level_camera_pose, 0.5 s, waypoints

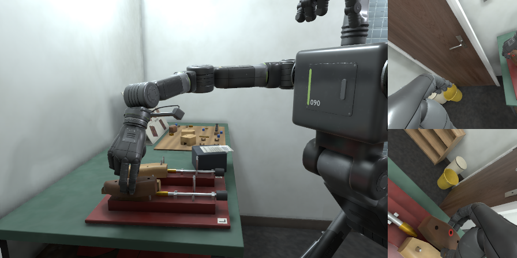R -153 268 586, -15 98 14, -4 13 -99, 38, tips 15 20 124, 23 73 125, 6 72 126, -10 43 56, -22 42 51. L 208 -82 412, 0 100 0, 88 0 47, 96, tips 15 12 123, 21 -106 124, 4 -106 125, -13 -107 122, -28 -104 102. Base. Camera 361, 0 22 98, 100 0 0
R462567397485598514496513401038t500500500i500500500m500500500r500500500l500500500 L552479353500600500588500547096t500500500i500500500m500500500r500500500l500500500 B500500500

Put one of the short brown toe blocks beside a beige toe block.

R462567397485598514496513401023t504538486i498479494m499480492r500499501l501499501 L552479353500600501588499547096
